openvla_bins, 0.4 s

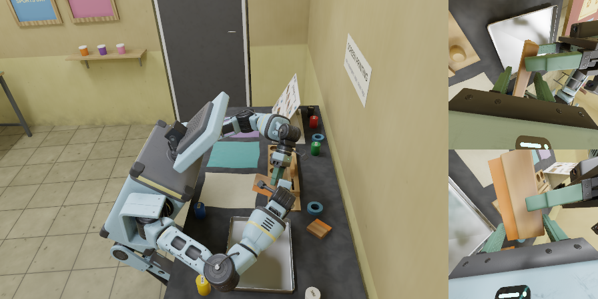R 229 168 1302, 16 0 99, 26 -96 -4, 75. L 210 135 1324, -26 96 5, -47 -9 -88, 47. Base. Camera 1112, -9 -81 -58

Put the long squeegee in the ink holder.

128 128 128 128 128 128 152 126 135 129 128 128 128 108 128 128 128
